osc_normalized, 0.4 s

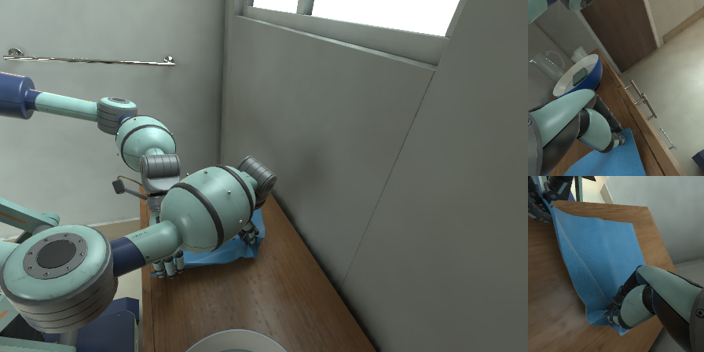R 669 -188 55, 37 -21 -91, -37 86 -35, 0, tips 15 38 125, 22 51 126, 4 49 127, -12 47 121. L 466 -225 52, 0 2 -100, 0 100 2, 0, tips 16 -39 124, 21 -50 126, 3 -50 127, -12 -47 122. Camera 473 -627 548, 37 76 -53, 92 -37 11

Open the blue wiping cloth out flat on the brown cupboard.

[-0.024, -0.037, -0.111, 0.083, 0.042, -0.058, 1.00, 0.000, 0.000, 0.000, 0.000, 0.000, 0.000, 0.000, 0.000, 0.000, 0.000, 0.000, 0.000, 0.009, -0.081, -0.133, 0.000, 0.000, 0.000, 1.00, 0.000, 0.000, 0.000, 0.000, 0.000, 0.000, 0.000, 0.000, 0.000, 0.000, 0.000, 0.000]
